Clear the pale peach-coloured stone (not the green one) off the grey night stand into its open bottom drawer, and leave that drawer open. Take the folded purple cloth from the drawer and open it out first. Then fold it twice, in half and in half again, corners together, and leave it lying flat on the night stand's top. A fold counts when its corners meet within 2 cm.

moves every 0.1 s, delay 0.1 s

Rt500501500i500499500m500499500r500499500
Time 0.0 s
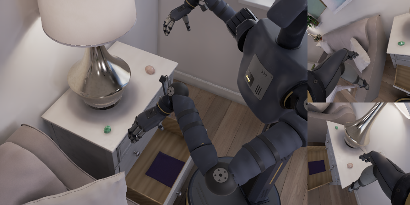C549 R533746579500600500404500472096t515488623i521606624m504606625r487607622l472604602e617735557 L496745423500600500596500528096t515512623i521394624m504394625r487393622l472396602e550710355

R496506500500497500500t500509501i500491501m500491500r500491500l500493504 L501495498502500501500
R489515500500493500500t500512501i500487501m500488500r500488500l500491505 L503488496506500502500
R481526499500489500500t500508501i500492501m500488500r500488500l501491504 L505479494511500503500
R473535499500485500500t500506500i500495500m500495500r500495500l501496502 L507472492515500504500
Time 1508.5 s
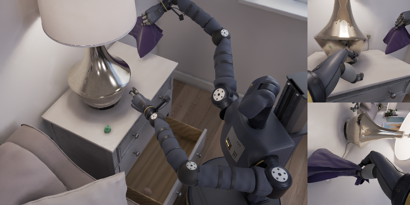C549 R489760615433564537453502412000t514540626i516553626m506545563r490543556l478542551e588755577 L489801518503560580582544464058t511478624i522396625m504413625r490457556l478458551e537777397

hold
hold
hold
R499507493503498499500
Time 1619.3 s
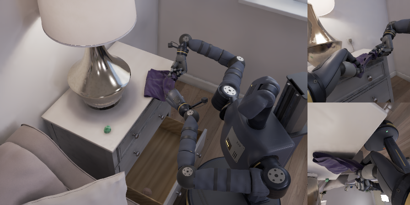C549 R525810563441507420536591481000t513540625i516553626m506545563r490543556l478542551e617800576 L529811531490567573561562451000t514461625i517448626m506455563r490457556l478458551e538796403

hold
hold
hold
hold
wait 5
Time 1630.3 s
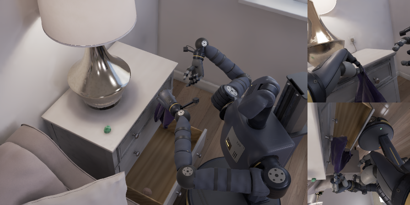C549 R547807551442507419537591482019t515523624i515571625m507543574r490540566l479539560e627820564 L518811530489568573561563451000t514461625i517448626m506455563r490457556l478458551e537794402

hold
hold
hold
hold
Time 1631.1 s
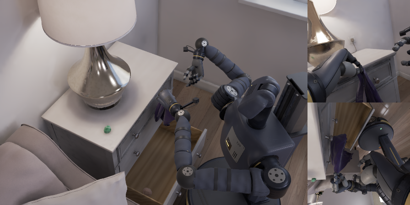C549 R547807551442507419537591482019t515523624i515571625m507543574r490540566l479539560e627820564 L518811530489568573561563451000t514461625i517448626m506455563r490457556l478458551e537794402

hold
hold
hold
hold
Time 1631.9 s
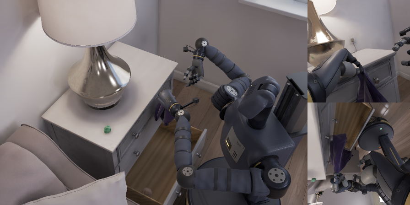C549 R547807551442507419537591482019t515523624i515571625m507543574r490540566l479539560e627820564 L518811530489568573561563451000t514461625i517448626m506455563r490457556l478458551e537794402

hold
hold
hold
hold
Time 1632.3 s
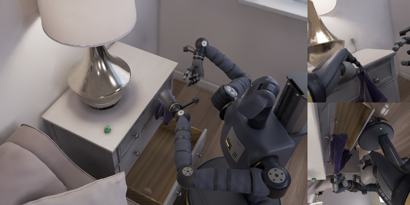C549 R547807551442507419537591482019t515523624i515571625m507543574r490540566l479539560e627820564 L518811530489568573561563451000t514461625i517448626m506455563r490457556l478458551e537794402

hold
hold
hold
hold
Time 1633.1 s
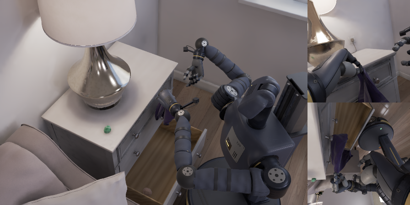C549 R547807551442507419537591482019t515523624i515571625m507543574r490540566l479539560e627820564 L518811530489568573561563451000t514461625i517448626m506455563r490457556l478458551e537794402

hold
hold
hold
hold
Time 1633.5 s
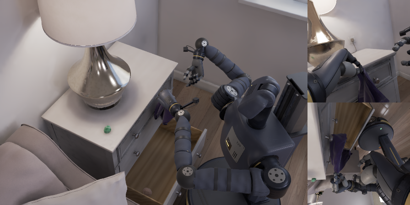C549 R547807551442507419537591482019t515523624i515571625m507543574r490540566l479539560e627820564 L518811530489568573561563451000t514461625i517448626m506455563r490457556l478458551e537794402

hold
hold
hold
hold
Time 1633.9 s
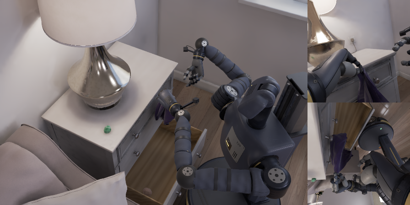C549 R547807551442507419537591482019t515523624i515571625m507543574r490540566l479539560e627820564 L518811530489568573561563451000t514461625i517448626m506455563r490457556l478458551e537794402

hold
hold
hold
hold
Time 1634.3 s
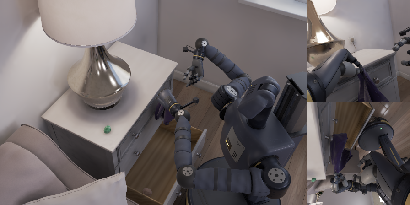C549 R547807551442507419537591482019t515523624i515571625m507543574r490540566l479539560e627820564 L518811530489568573561563451000t514461625i517448626m506455563r490457556l478458551e537794402

hold
hold
hold
hold
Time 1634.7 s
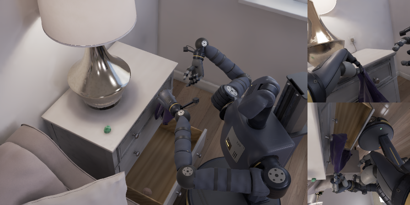C549 R547807551442507419537591482019t515523624i515571625m507543574r490540566l479539560e627820564 L518811530489568573561563451000t514461625i517448626m506455563r490457556l478458551e537794402

hold
hold
hold
hold
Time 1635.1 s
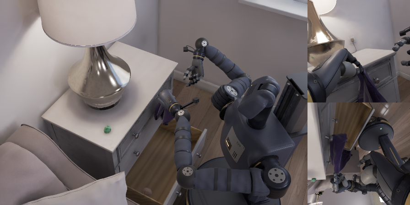C549 R547807551442507419537591482019t515523624i515571625m507543574r490540566l479539560e627820564 L518811530489568573561563451000t514461625i517448626m506455563r490457556l478458551e537794402

hold
hold
hold
hold
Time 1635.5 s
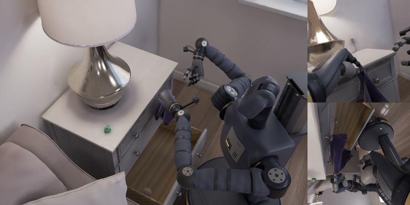C549 R547807551442507419537591482019t515523624i515571625m507543574r490540566l479539560e627820564 L518811530489568573561563451000t514461625i517448626m506455563r490457556l478458551e537794402

hold
hold
hold
hold
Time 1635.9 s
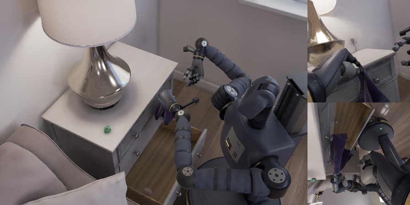C549 R547807551442507419537591482019t515523624i515571625m507543574r490540566l479539560e627820564 L518811530489568573561563451000t514461625i517448626m506455563r490457556l478458551e537794402

hold
hold
hold
hold
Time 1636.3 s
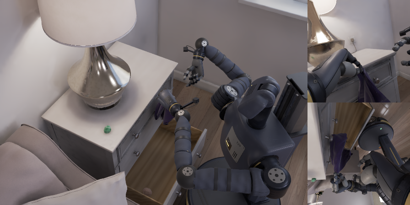C549 R547807551442507419537591482019t515523624i515571625m507543574r490540566l479539560e627820564 L518811530489568573561563451000t514461625i517448626m506455563r490457556l478458551e537794402

hold
hold
hold
hold
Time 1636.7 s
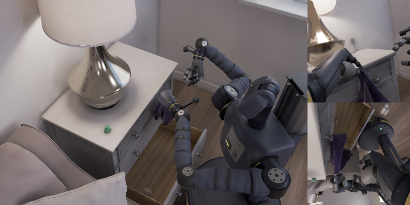C549 R547807551442507419537591482019t515523624i515571625m507543574r490540566l479539560e627820564 L518811530489568573561563451000t514461625i517448626m506455563r490457556l478458551e537794402

hold
hold
hold
hold
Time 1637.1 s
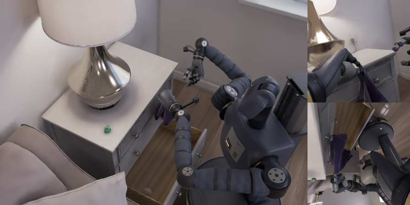C549 R547807551442507419537591482019t515523624i515571625m507543574r490540566l479539560e627820564 L518811530489568573561563451000t514461625i517448626m506455563r490457556l478458551e537794402

hold
R500500500501500501500t500494500i500506500 L500500500501500499500
R500499501502499503500t500487500i500512500 L500499500501500498500
R501499501503497506500 L500498499502499496500
R501498502504495508500t500493500 L501496499502498494500
R503497505505494510500 L502493498503497492500
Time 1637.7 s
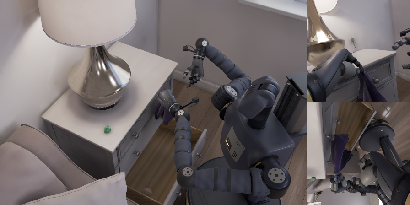C549 R547807551443507418533593485034t515513624i515581625m507543574r490540566l479539560e627821563 L519810530491567574563561453000t514461625i517448626m506455563r490457556l478458551e537795402

R505495508507494512500 L504488498504497491500
R506494510507494513500e501497500 L505485497504497490500
R506492510507493513500e506492501 L505482496503498490500
R507492512507493513500e506492501 L505480496503498490500e499488497
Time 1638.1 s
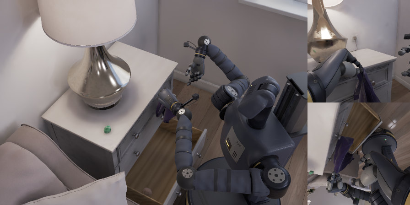C549 R549805555450505414517599497037t515511624i515582625m507543574r490540566l479539560e626822563 L520805529497564577573554459000t514461625i517448626m506455563r490457556l478458551e537796402

R507492513507493513500e505491502 L506479497504497490500e499483498
R507492513507493512500e504491502 L505479497504497490500e498478498
R506491512507493512500e503493502 L505479497504497490500e499476497
R504492511507493513500e501495502 L504479497504497490500e500475498
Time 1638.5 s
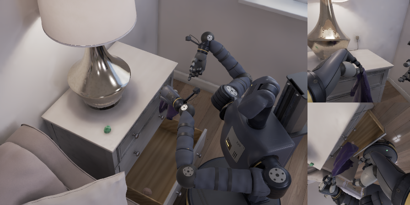C549 R552802560459506409497600508037t515511624i515582625m507543574r490540566l479539560e628818564 L523796528503559580582544464000t514461625i517448626m506455563r490457556l478458551e537788400

R502493510507493513500e499497502 L504481498503497490500e501476499
R500494508507494513500e500496502 L502483499503497491500e501477499
R498494506507494513500e503493501 L501485500503498491500e502477499
R498495505506493513500e503492501 L501486500503498492500e503477500
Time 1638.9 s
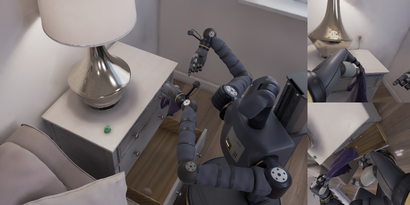C549 R554799565467509406476595518037t515511624i515582625m507543574r490540566l479539560e628816565 L524788527508554584590533471000t513461625i517448626m506455563r490457556l478458551e537778400

R497495505506493513500e502493502 L501486500503498492500e503478500
R497495506507493513500e498498502 L501487500503498492500e504482500
R498495506507493513500e498498502 L500487499503497492500e503484500
R498495505507494513500e500497501 L500487499503497492500e503485500
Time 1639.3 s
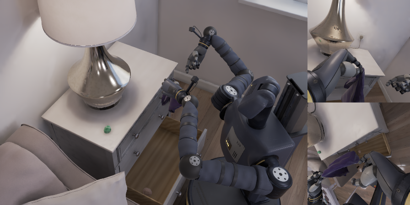C549 R553797567475513404455586523037t515511624i515582625m507543574r490540566l479539560e629813566 L525781528512549586594523475000t513461625i517449626m506455563r490457556l478458551e538769400

R497496505507494512500e497500502 L500486500503498492500e504486500
R497496504507493512500 L500487500503498492500e504486500
R497495504507493513500 L500487500502497492500e504487500
R497495505507493513500 L501487500502498492500e504487500
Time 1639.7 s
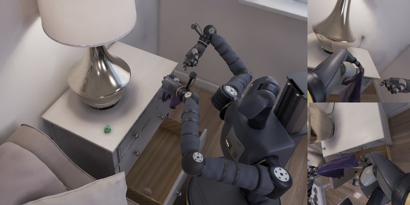C549 R552795569482520404437573526037t515511624i515582625m507543574r490540566l479539560e627814567 L525776528514543589597512479000t513461625i517449626m506455563r490457556l478458551e540762400

R497496505507493513500 L501488500503498492500e504487500
R497496504507493513500e495501502 L500488500503497492500e504487500
R496496503506494513500e500496502 L500488500503497492500e505488500
R496496503506494513500e497499502 L501488500503498493500e505488500
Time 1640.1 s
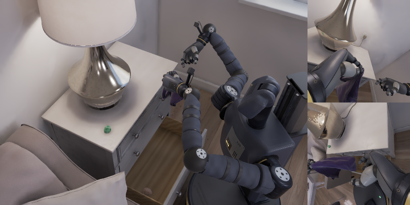C549 R551794572488527405421556526037t515511624i515582625m507543574r490540566l479539560e623816568 L525770528515538591599500483000t513461625i517449626m506455563r490457556l478458551e541757400

R496496503507493513500 L500488500503498493500e505488500
R496496503507493513500 L500488500503498492500e505488500
R496496503507493513500 L500489500503498492500e505489501
R495496502507493513500 L500489500503497492500e505489501
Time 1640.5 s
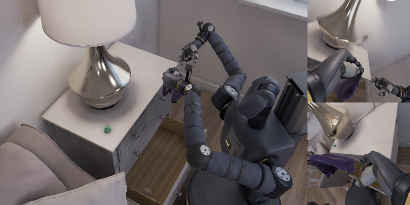C549 R549792573492535407409536521037t515511624i515582625m507543574r490540566l479539560e620817569 L525765528516532593598489486000t513461625i517449626m506455563r490457556l478458551e544751400

R495497502507494512500 L500490500503497492500e505489501
R494498502507494512500 L500490501502498492500e506489502
R494498501506493512500 L500490501502498492500e506490502
R495498500506494511500 L500491501503498493500e505491501
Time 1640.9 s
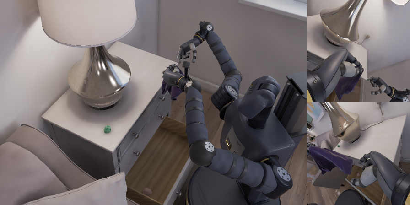C549 R547791574494544410402516515037t515511624i515582625m507543574r490540566l479539560e614819570 L525760528516526595597477490000t511460625i517449626m506455563r490457556l478458551e546746401

R496498500505495509500 L500493500502498495500e505491501
R497499500503497506500 L500495500501499497500e505492501
R498499500502498504500 L500497500501499498500e505493501
Le503495500
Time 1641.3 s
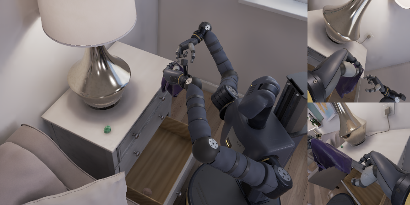C549 R545791575494549413400502508037t515511624i515582625m507543574r490540566l479539560e611821571 L525757529516522596595470491000t511460625i517449626m506455563r490457556l478458551e548743401

hold
hold
L500500500
hold
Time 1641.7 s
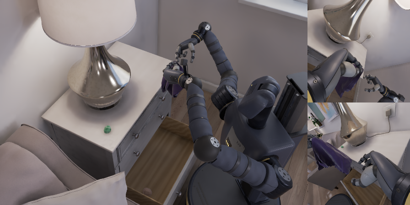C549 R544791575494550414400500507037t515511624i515582625m507543574r490540566l479539560e610821571 L525756529515521597595469492000t511460625i517449626m506455563r490457556l478458551e549741401

hold
hold
hold
hold
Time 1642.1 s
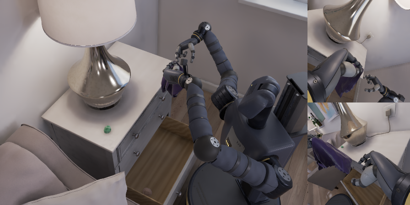C549 R544791575494550414400500507037t515511624i515582625m507543574r490540566l479539560e610821571 L525756529515521597595469492000t511460625i517449626m506455563r490457556l478458551e549741401

hold
hold
hold
hold
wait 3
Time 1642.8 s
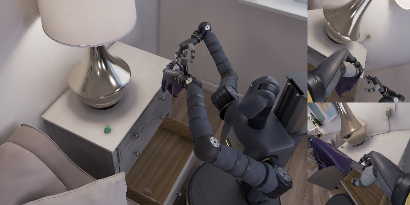C549 R544791575494550414400500507037t515511624i515582625m507543574r490540566l479539560e610821571 L525756529515521597595469492000t511460625i517449626m506455563r490457556l478458551e549741401

hold
hold
hold
hold
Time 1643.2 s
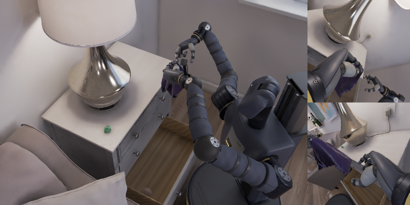C549 R544791575494550414400500507037t515511624i515582625m507543574r490540566l479539560e610821571 L525756529515521597595469492000t511460625i517449626m506455563r490457556l478458551e549741401

hold
hold
hold
hold
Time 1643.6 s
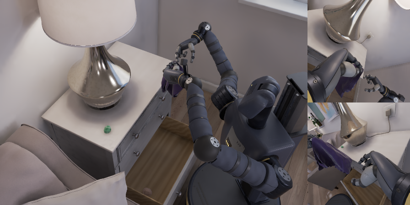C549 R544791575494550414400500507037t515511624i515582625m507543574r490540566l479539560e610821571 L525756529515521597595469492000t511460625i517449626m506455563r490457556l478458551e549741401

hold
hold
hold
hold
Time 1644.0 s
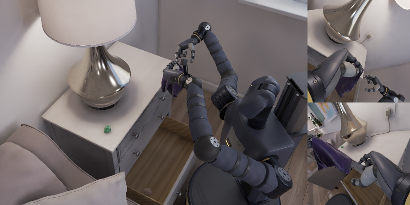C549 R544791575494550414400500507037t515511624i515582625m507543574r490540566l479539560e610821571 L525756529515521597595469492000t511460625i517449626m506455563r490457556l478458551e549741401

hold
hold
hold
hold
L500500500501500497500e501498500
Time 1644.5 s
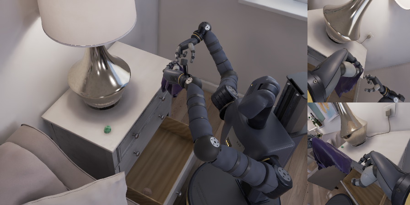C549 R544791575494550414400500507037t515511624i515582625m507543574r490540566l479539560e610821571 L525756529515521597595469492000t511460625i517449626m506455563r490457556l478458551e549741401

L500499500502499495500e503495500
L501499499502498495500e504494500
L501499499502498495500e504495500
L500499500502499494500
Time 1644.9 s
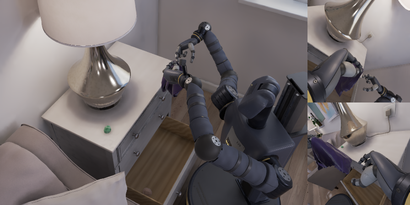C549 R544791575494550414400500507037t515511624i515582625m507543574r490540566l479539560e610821571 L525756529515518597593464493000t511460625i517449626m506455563r490457556l478458551e550740401

L500499500502499494500
L501500500502498494500e502497500
L501499499502498495500e504493501
L501499499502499495500t509473488e504493500
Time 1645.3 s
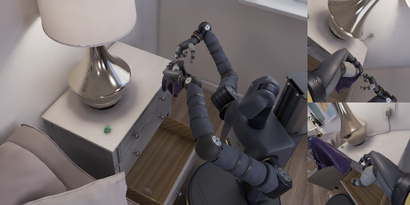C549 R544791575494550414400500507037t515511624i515582625m507543574r490540566l479539560e610821571 L525756529514514598589456494000t509459624i517450625m506455563r490457556l478458551e551739402

L500500500502499494500
L500499500502498494500
R500500500 L501499500502498495500t509484494i502511494e501499500
L501500499502499495500
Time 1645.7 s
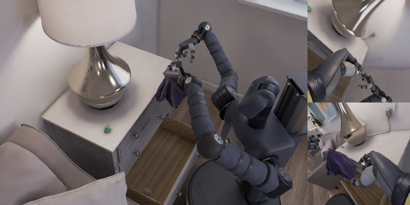C549 R544791575494550414400500507037t515511624i515582625m507543574r490540566l479539560e610821571 L525755529513510599585448494000t509447620i519464619m506455562r490457556l478458551e551738402

L501499499502499494500
L500499500502498494500t507508504i498487505m500501502r500501501l501500501
L500500500501498495500m500502505r500502505l501502504
L501500500502499495500t507507503m500502508r500502506l501502506e502497501
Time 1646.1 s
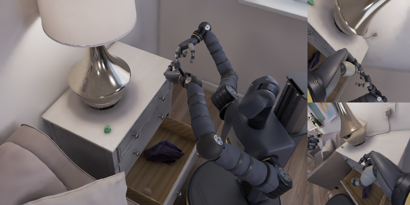C549 R544791575494550414400500507037t515511624i515582625m507543574r490540566l479539560e610821571 L525755529511506599581441495000t508450622i519461621m506454563r490457556l478458551e551738401

L501499500502499494500i498491503m500501508r500501506l500502506
L501499500502498494500i499491503m500500506r500501504e495508500
L501499500502498495500m500500504r500500503l500500502e487521499
L500500500502499495500t507501500i500495502m500500501r500500501l501500500e484526500
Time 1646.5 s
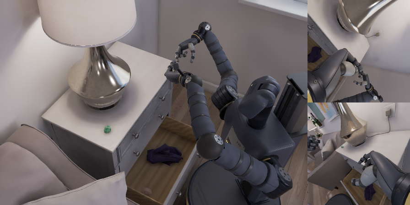C549 R545791575494550414400500507037t515511624i515582625m507543574r490540566l479539560e610821571 L526754529509502600576435495000t507452623i518458622m506456571r490460564l478461558e551739402

L500499499502498494500m500500498r500500499l501499499e485527501
L500499499502498494500t506501500i500495502m500500497r500500497l501499498e487527503
L500499500502499495500i501495502m500500497l500500498e489526504
L500499501502499495500r500499498l500500498e491523505
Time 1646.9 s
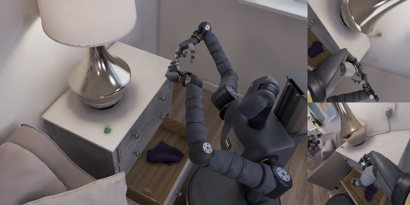C549 R545791575494550414400500507037t515511624i515582625m507543574r490540566l479539560e610821571 L526754529506499600570429495000t508451621i519459622m506456571r490460563l479460557e544751402

L500499500502498496500m500500498e493520505
L501500499501499498500t504502501r500499499
L501500500i501494503r500500499
hold
